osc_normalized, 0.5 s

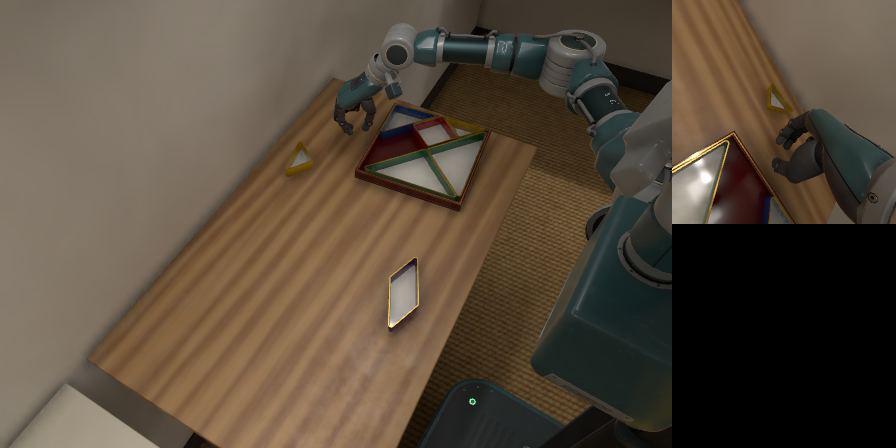R 636 -296 89, -8 -7 -99, 83 55 -10, 20, tips 15 29 124, 24 64 125, 6 64 126, -10 40 66, -21 39 59. Camera 167 436 908, 35 -47 -81, -83 -56 -3

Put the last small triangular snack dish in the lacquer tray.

[0.418, 0.405, -0.018, 0.022, -0.008, -0.320, 0.58, 0.000, 0.000, 0.000, 0.000, 0.000, 0.000, 0.000, 0.000, 0.000, 0.000, 0.000, 0.000, 0.000, 0.000, 0.000]
